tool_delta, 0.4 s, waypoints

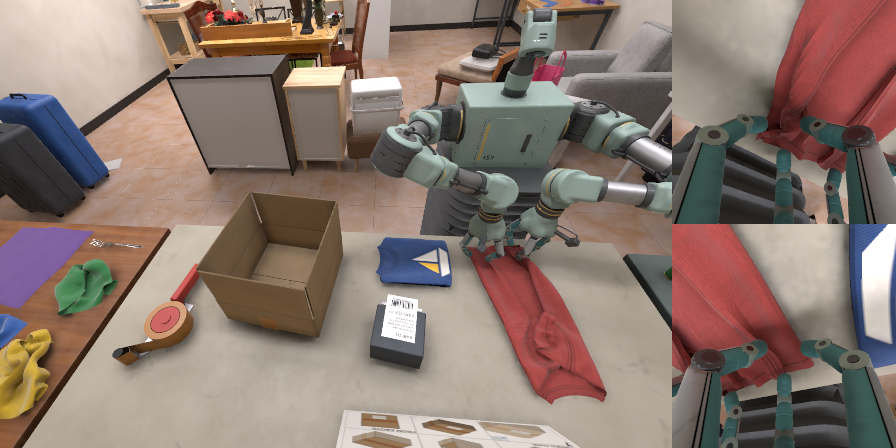R 383 724 572, 9 100 0, -53 5 84, 43, tips 0 -29 146, 25 15 147, -25 15 146. L 502 724 575, -9 100 0, -46 -4 -89, 42, tips 0 29 147, 25 -14 146, -25 -15 146. Base. Camera 1561, -5 71 70, 100 7 0

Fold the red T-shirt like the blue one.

R502500518497504500501t500500500i500500500m500500500 L502499518502504500501t500500500i500500500m500500500 B500500500
